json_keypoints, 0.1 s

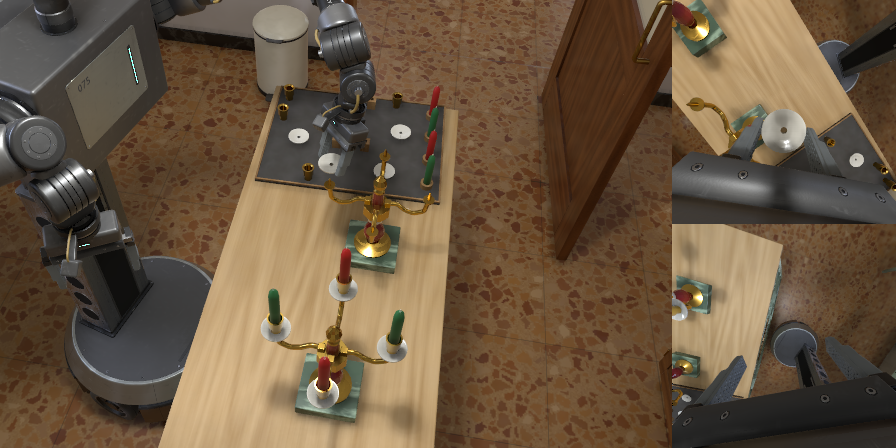R 360 -360 1240, 0 0 -100, -72 -70 0, 110. L 564 147 1119, -13 -23 -97, -85 53 -1, 57. Base. Camera 950 -783 2200, -23 57 -79, 91 41 4
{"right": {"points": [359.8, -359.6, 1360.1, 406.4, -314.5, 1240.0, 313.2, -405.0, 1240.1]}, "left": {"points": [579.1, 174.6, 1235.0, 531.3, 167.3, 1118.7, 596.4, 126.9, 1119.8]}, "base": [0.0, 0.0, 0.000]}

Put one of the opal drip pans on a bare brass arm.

{"right": {"points": [360.0, -359.3, 1360.0, 406.8, -314.1, 1240.0, 313.5, -404.6, 1239.9]}, "left": {"points": [578.5, 174.4, 1209.6, 536.3, 162.6, 1093.5, 590.4, 129.0, 1094.7]}}
